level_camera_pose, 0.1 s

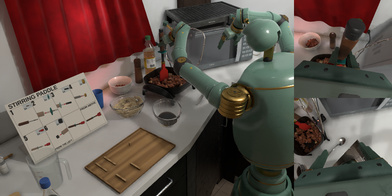R 405 607 1544, -21 87 45, 91 1 41, 98. L 39 613 1650, -53 57 63, 77 -1 64, 26. Base. Camera 1801, -4 51 86, 100 8 0
R601652636479587545591501541098 L510653662447557563577499564026 B500500500

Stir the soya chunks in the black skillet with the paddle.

L515653662453557568582498557000
